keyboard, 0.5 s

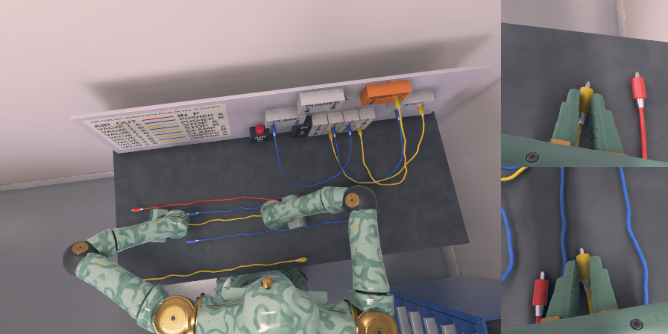R 214 1282 140, 68 71 16, 23 0 -97, 13. L -389 1281 77, -71 71 0, 2 1 100, 12. Base. Camera 1305, 0 97 23, 100 0 0

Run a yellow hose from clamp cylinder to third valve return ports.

R> d5 r48 w12 k4 q11 l3 x13 L> d64 r74 w39 i1 e11 x12
